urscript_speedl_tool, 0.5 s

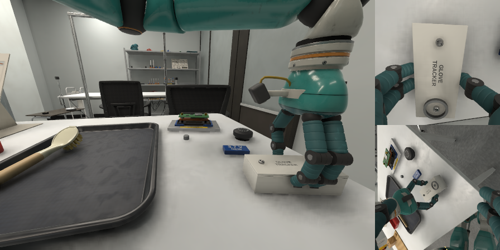R 369 -41 128, -47 77 44, 56 64 -52, 109, tips 0 -64 145, 12 63 146, -12 62 147. L 173 130 201, 0 100 0, 6 0 100, 53, tips 0 35 145, 12 -35 147, -12 -35 147. Base. Head 22 17. Camera 919, 0 29 96, 100 0 0

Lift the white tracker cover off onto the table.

speedl(in_tool([0.000, 0.000, 0.000, 0.00, 0.00, 0.00]), a=5) # right
rq_move(33) # right
set_thumb([0.000, 0.000, 0.000]) # right
set_index([0.000, 0.000, 0.000]) # right
set_middle([0.000, 0.000, 0.000]) # right
speedl(in_tool([0.000, 0.000, 0.005, 0.00, 0.00, 0.00]), a=5) # left
rq_move(147) # left
set_thumb([0.000, 0.026, 0.004]) # left
set_index([0.000, -0.021, 0.002]) # left
set_middle([0.000, -0.021, 0.002]) # left
set_base([0.000, 0.000, 0.000])
set_head([0.00, 0.00])
